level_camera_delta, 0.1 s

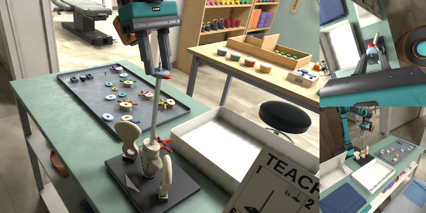R 15 180 452, 26 92 -30, -79 3 -61, 33. Camera 1268, 5 52 85, 99 -10 0

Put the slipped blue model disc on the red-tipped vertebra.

R499556501500500500490
